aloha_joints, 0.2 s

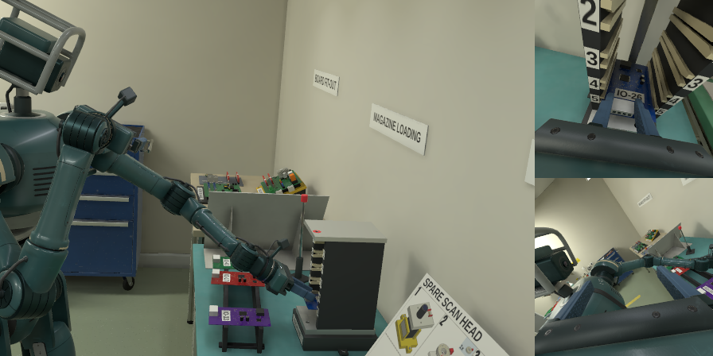R joints 54 26 -3 118 -56 86 11, 317 -96 588, -24 96 -12, 89 16 -42, 110. L joints 51 34 -72 67 -5 -51 -91, 684 316 120, 82 32 -47, 37 -93 1, 35. Torso joints 502. Base. Camera 906 -1201 798, -23 95 -23, 97 25 8
[0.890, 0.588, -1.249, 1.169, -0.081, -0.883, -1.586, 0.32, 0.951, 0.447, -0.054, 2.053, -0.982, 1.500, 0.187, 1.00, 0.502, 0.000, 0.000, 0.000]

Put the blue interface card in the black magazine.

[0.907, 0.564, -1.248, 1.104, -0.078, -0.845, -1.595, 0.20, 0.950, 0.447, -0.054, 2.053, -0.981, 1.500, 0.187, 1.00, 0.502, 0.000, 0.000, 0.000]
